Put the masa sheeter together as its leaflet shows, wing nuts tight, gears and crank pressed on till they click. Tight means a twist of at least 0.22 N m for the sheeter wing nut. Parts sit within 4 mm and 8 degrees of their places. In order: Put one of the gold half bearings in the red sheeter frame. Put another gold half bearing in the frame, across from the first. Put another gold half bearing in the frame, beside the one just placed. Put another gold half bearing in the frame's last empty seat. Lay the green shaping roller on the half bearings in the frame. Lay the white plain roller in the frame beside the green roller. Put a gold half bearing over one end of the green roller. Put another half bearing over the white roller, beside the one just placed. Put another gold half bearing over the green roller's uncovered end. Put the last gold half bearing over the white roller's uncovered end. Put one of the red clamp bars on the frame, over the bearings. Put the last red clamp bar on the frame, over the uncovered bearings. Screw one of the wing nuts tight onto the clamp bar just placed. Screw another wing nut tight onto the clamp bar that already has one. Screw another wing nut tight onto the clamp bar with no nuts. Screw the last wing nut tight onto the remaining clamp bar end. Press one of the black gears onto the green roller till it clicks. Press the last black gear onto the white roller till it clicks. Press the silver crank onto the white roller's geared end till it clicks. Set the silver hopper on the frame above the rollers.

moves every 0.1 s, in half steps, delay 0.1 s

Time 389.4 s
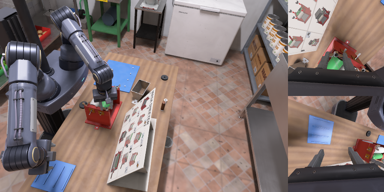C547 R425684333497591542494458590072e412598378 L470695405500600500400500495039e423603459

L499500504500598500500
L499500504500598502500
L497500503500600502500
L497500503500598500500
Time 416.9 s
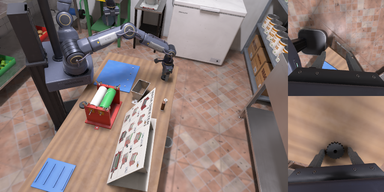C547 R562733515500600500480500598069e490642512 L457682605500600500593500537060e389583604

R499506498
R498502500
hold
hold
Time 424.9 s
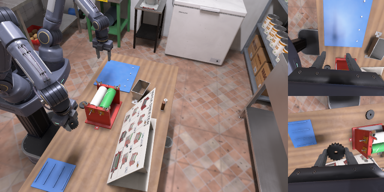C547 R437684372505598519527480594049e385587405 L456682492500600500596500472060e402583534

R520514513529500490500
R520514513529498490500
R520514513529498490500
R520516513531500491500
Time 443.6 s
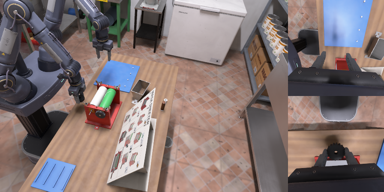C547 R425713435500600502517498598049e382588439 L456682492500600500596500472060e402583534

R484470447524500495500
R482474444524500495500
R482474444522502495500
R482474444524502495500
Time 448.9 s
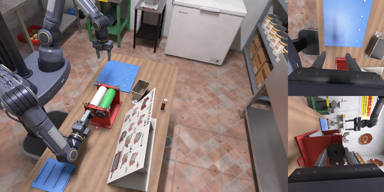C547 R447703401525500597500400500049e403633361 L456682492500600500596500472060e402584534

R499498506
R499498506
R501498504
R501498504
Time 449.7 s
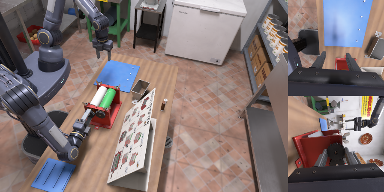C547 R448703403525500597500400500049e403633362 L456682492500600500596500472060e402584534

R499500506
R499498506
R500498508
hold
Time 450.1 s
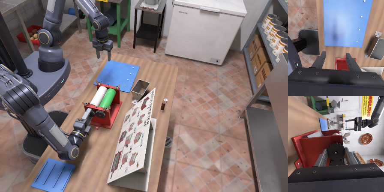C547 R448703405525500597500400500049e403632362 L456682492500600500596500472060e402584534

R499498506
R499498506
R501498506
R501498506
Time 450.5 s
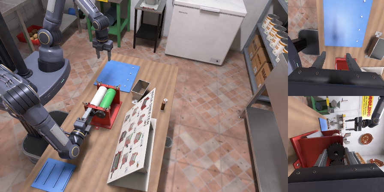C547 R449704406525500597500400500049e404632362 L456682492500600500596500472060e402584534

R499498506
hold
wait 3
R500496502
R499496504
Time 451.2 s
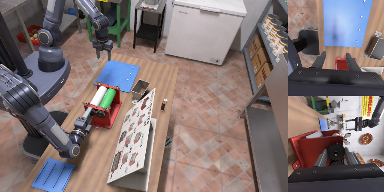C547 R449703406525500597501400500049e404632363 L456682492500600500596500472060e402584534

hold
R499498504
hold
R499498504
hold
R499498504
hold
R499498506
hold
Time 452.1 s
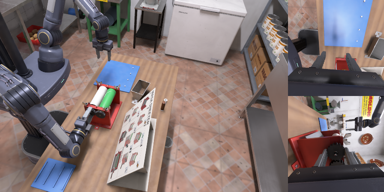C547 R449704407525500597500400500049e404632363 L456682492500600500596500472060e402584534

R501496506
hold
R501498506
hold
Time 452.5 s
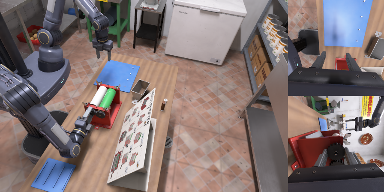C547 R449703407525500597500400500049e404632363 L456682492500600500596500472060e402584534

R500498508
hold
R500496510
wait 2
R501498513
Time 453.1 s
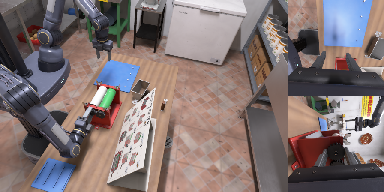C547 R449703407525500597500400500049e404632363 L456682492500600500596500472060e402584534

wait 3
R501496515
hold
hold
R501498513
R500498510
R500498508
R501496506
R499496504
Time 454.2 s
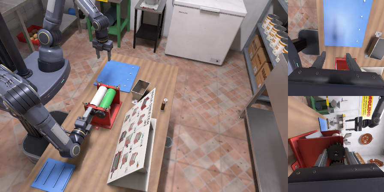C547 R449704407525500597500400500049e404632363 L456682492500600500596500472060e402584534

R497498503
R498498501
R498498500
R497498497
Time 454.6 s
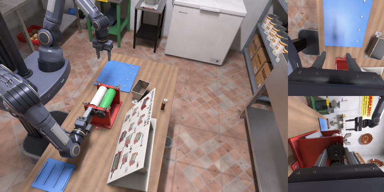C547 R449703407525500597500400500049e404632363 L456682492500600500596500472060e402584534

R497498495
hold
hold
hold
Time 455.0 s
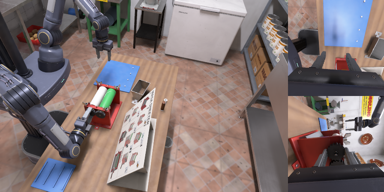C547 R449703406525500597500400500049e404632363 L456682492500600500596500472060e402584534

R498498500500500500517
hold
hold
hold
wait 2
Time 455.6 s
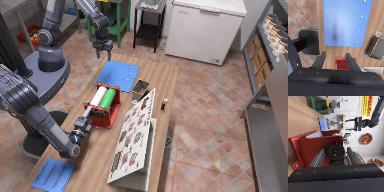C547 R449703406525500597501400500066e404632362 L456682492500600500596500472060e402584534

R498498501
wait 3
R496500491
R493500478
R488498466e496506493
R487496460500500500476e494502490
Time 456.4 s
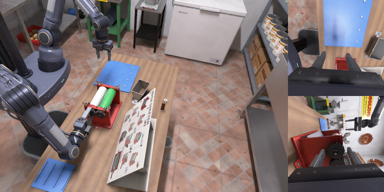C547 R448703403525500597501400500066e403633361 L456682492500600500596500472060e402584534

R487494460495504505500e488490491
R486492464489508510500e484472496
R485490476484512517500e482456508
R487488485481514520500
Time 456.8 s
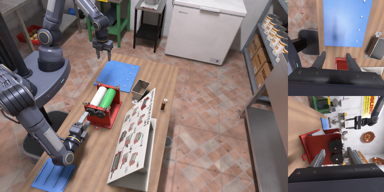C547 R445702394529507596506400505056e399627361 L456682492500600500596500472060e402583534

R490488489480516522500
R491484487478516522500
R489486487478514522500
R488486489479514520500
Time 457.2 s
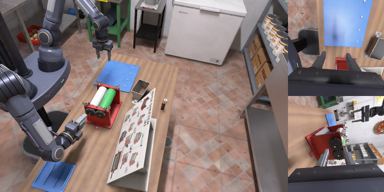C547 R443700391537526589523404519042e394614366 L456682492500600500596500472060e402584534

R488486489478516522500
R487486487480516522500
R487486487480514522500
R487486487479514520500
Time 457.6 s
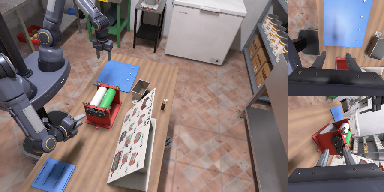C547 R441697388541545579541413529042e388602372 L456682492500600500596500472060e402584534

R487486487478516522500
R487484485478516522500
R487484485478514522500
R485486486480514522500
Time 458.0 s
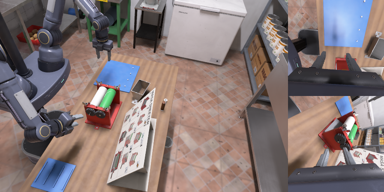C547 R438694385541564565557426536042e381593381 L456682492500600500596500472060e402584534

R485486486480514522500e478468540
R483484486478516522500e478468542
R485484486478516522500e476472540
R485486486478514522500
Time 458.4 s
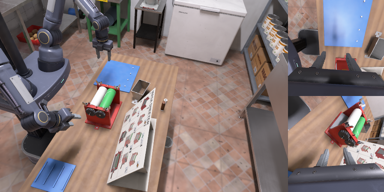C547 R435691382536579550572443539042e375586389 L456682492500600500596500472060e402583534

R483486486478514522500
R483484486480516522500
R483482484480516522500
R483482484478514522500
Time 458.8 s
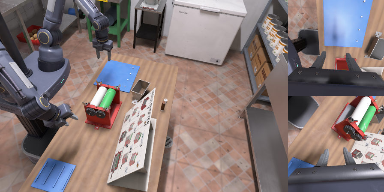C547 R432688378527590533584461537042e371582396 L456682492500600500596500472060e402583534

R483482486478514522500
R481482485478516522500
R481482483478516522500
R481480483478516522500
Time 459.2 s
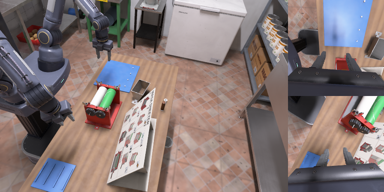C547 R429684375514598516593481532042e371580405 L456682492500600500596500472060e402583534

R484482488483512519500
R488486491486510515500
R490490491489508512500
R491492494492506506500
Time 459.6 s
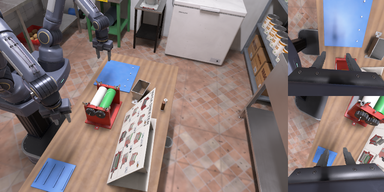C547 R426681372503600502597497525042e373580412 L456682492500600500596500472060e402583534

hold
R496500499500500502500
R498500500
hold
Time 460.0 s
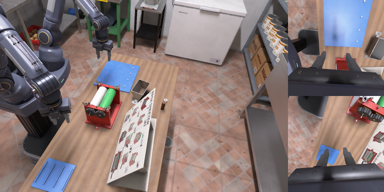C547 R425681371500600500597500523042e374581413 L456682492500600500596500472060e402583534

B501500501
B507503509
B519509524
B532516541
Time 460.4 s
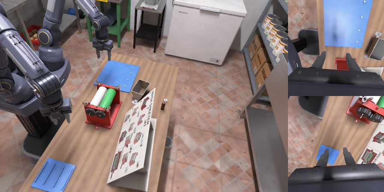C547 R429680373500600500597500525042e379581415 L457681494500600500596500474060e404583536

B544521555
B550525564
B552526566
B551526566
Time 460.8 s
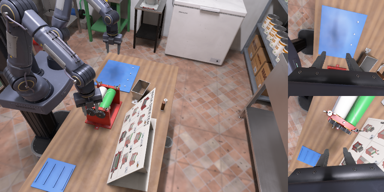C547 R465681393500600500591500541042e411581427 L473682517500600500600500490060e413583550

B545523559
B538519549
B527512534
B512505515
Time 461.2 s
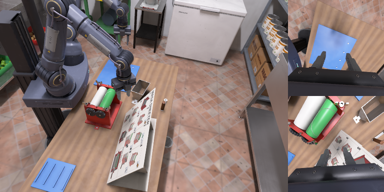C547 R496680419500600500583500555042e434580440 L483682543500600500600500507060e418583563

hold
hold
hold
hold
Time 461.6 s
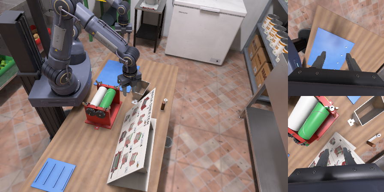C547 R498680420500600500583500556042e435581441 L483681544500600500600500508060e418583564

hold
hold
hold
R504500509500504500500
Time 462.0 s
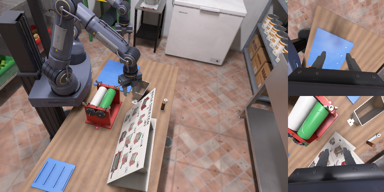C547 R498680420500600500583500556042e435581441 L484682544500600500600500508060e419583564

R512502519500510500500
R522504530500516500500
R528506540500522500500
R532508549500526500500
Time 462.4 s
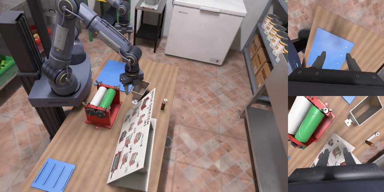C547 R502681425500600500587500549042e439583447 L484682544500600500600500508060e419583564

R533508551500528498500
R534508554500528498500
R536508556500530500500
R536508554500530500500
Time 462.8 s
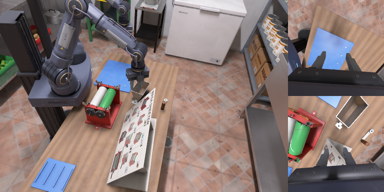C547 R510683437500600500596500529042e444588457 L484682544500600500600500508060e419583564

R535508552500528498500
R533508553500528498500
R534508554500528500505
R538510548500528500500
